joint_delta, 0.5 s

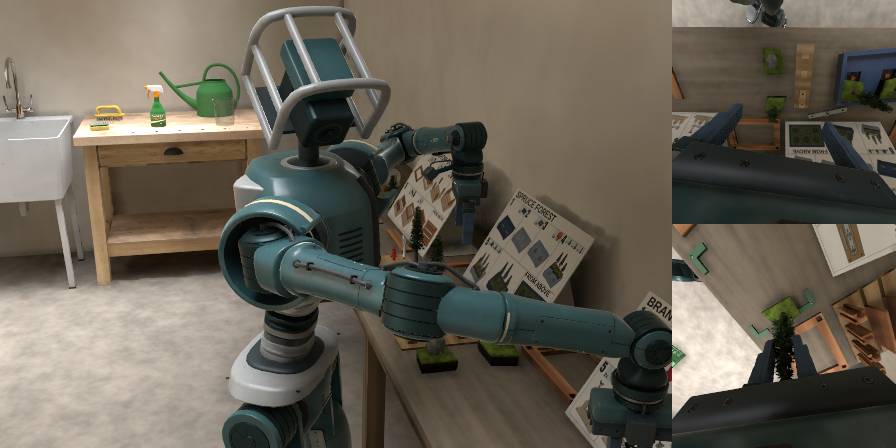R joints 99 33 -112 57 -74 80 -79, 600 -291 207, -1 0 -100, 98 18 -1, 25. L joints 111 90 -89 138 -73 105 -113, 269 329 315, 0 0 -100, -29 96 0, 110. Torso joints 507. Base. Camera 491 -1229 877, -30 89 -34, 95 32 0

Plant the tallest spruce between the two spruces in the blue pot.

R555506487517525537527475 L500501500501499499500500 B500500500
